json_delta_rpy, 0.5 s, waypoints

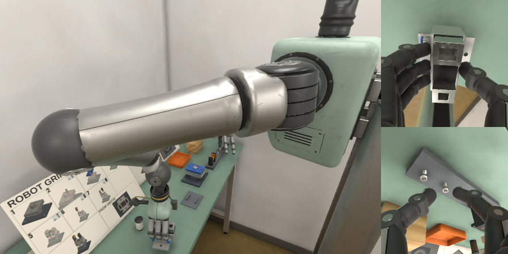R 535 -343 63, 10 24 -96, -87 50 3, 20, tips 0 -19 145, 23 102 129, 0 18 146, -23 100 131. L 360 295 92, 0 0 -100, 54 -84 0, 33, tips 0 27 144, 23 -24 146, 0 -24 147, -23 -24 147. Base. Camera -39 609 714, 59 -68 -43, -76 -66 0

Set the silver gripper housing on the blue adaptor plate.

{"right": {"position": {"x": -0.5, "y": -0.5, "z": 0.6}, "grip": 0.15, "thumb": {"thumb_x": 0.0, "thumb_y": 0.6, "thumb_z": -0.1}, "index": {"index_x": 0.0, "index_y": -1.1, "index_z": 0.9}, "middle": {"middle_x": 0.0, "middle_y": -0.6, "middle_z": 0.0}, "ring": {"ring_x": 0.0, "ring_y": 3.4, "ring_z": -3.3}}, "left": {"position": {"x": 30.7, "y": -66.0, "z": 70.0}, "rotation": {"roll": -0.2, "pitch": 0.4, "yaw": 14.0}, "grip": 0.13, "thumb": {"thumb_x": 0.0, "thumb_y": -17.6, "thumb_z": -6.0}, "index": {"index_x": 0.0, "index_y": 11.4, "index_z": -3.1}, "middle": {"middle_x": 0.0, "middle_y": 10.5, "middle_z": -3.0}, "ring": {"ring_x": 0.0, "ring_y": 10.8, "ring_z": -3.4}}, "base": {"forward": -0.5, "left": 0.0, "turn_left": 0.0}}
